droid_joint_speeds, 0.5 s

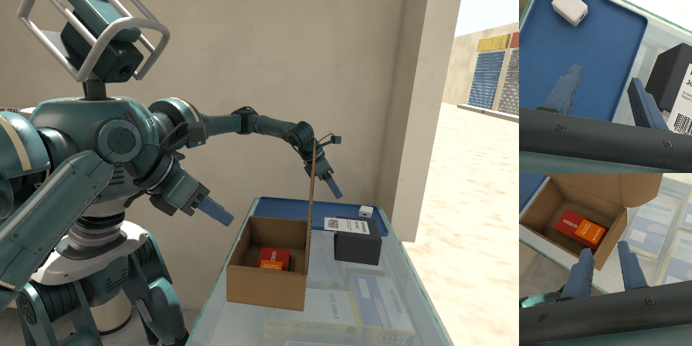R joints 58 39 -36 131 -105 84 16, 403 -54 230, 37 65 -67, 87 -50 0, 30. L joints 35 88 -35 117 -122 73 63, 453 474 119, 49 29 -82, 51 -86 0, 56. Torso joints 415. Base. Camera 710 -472 466, -46 83 -30, 87 49 3

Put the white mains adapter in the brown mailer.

[0.00, 0.00, 0.00, 0.00, 0.00, 0.00, 0.00, 0.73, 0.20, -0.50, -0.02, -0.39, -0.43, 0.57, 0.34, 0.49, 0.000, 0.000, 0.000, 0.000]
